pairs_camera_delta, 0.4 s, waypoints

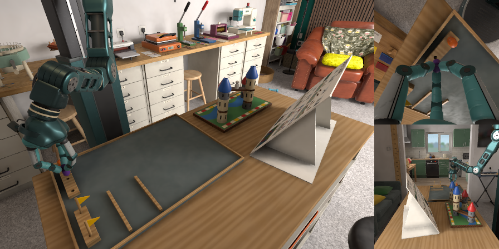R -344 113 560, 2 83 55, 67 -43 61, 9, tips 0 -13 152, 12 7 152, -11 6 152. Base. Camera 470, -2 -83 -56

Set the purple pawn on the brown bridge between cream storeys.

position x=+110 y=-109 z=+18 rotation rx=-4.1 ry=-10.6 rz=-5.8 grip=-9 thumb thumb_x=+0 thumb_y=+7 thumb_z=-3 index index_x=-10 index_y=-6 index_z=-5 middle middle_x=+9 middle_y=-5 middle_z=-5
